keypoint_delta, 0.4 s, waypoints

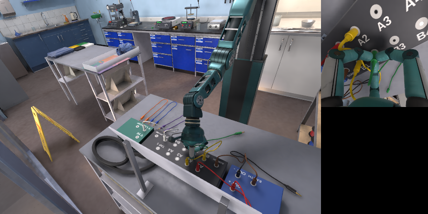R 74 616 453, 4 100 -4, 26 3 96, 8, tips 0 -13 136, 10 6 136, -11 6 136. Base. Camera 1503, -7 60 79, 99 12 0

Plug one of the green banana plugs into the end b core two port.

R500500500496500481505501517t500490501i508505500m493504500 B500500500
